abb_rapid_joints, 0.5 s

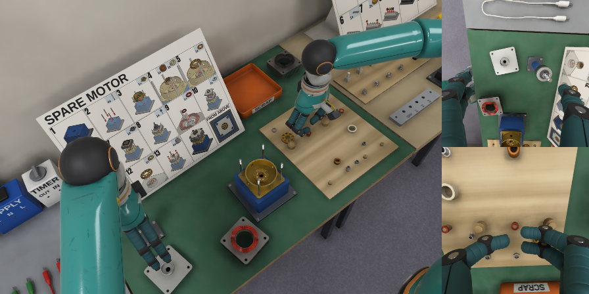R joints 107 76 -69 102 96 -90 -25, 528 -254 34, 0 0 -100, 24 97 0, 14, tips 0 -16 130, 12 15 130, -12 15 130. L joints 127 63 -73 73 -78 105 26, 597 223 172, -1 0 -100, 97 -26 -1, 126, tips 0 75 146, 12 -74 147, -12 -74 146. Torso joints 357. Base. Camera 277 262 778, 44 -36 -82, -75 -65 -11
T_ROB_R: MoveAbsJ [106.6,76.1,-69.1,101.7,96.3,-90.4,-25.4], vmax, fine, tool0;
T_ROB_R: g_MoveTo 14.0;
T_ROB_R: Set_thumb [0.0,-16.3,129.8];
T_ROB_R: Set_index [11.5,14.8,130.1];
T_ROB_R: Set_middle [-11.5,14.9,130.1];
T_ROB_L: MoveAbsJ [126.8,62.6,-73.2,73.2,-78.0,104.9,26.1], vmax, fine, tool0;
T_ROB_L: g_MoveTo 126.1;
T_ROB_L: Set_thumb [0.0,74.9,145.8];
T_ROB_L: Set_index [11.5,-73.8,146.8];
T_ROB_L: Set_middle [-11.5,-74.1,146.3];
Set_torso [357.2];
Set_base [0.0,0.0,0.0];

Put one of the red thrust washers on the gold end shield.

T_ROB_R: MoveAbsJ [107.3,75.8,-69.4,102.2,96.5,-90.5,-57.3], vmax, fine, tool0;
T_ROB_R: g_MoveTo 13.7;
T_ROB_R: Set_thumb [0.0,-16.1,130.0];
T_ROB_R: Set_index [11.5,15.1,129.9];
T_ROB_R: Set_middle [-11.5,15.1,130.0];
T_ROB_L: MoveAbsJ [127.1,62.6,-73.1,73.0,-78.0,105.1,26.1], vmax, fine, tool0;
T_ROB_L: Set_thumb [0.0,74.8,145.8];
T_ROB_L: Set_index [11.5,-73.6,146.9];
T_ROB_L: Set_middle [-11.5,-73.8,146.6];
Set_torso [355.4];
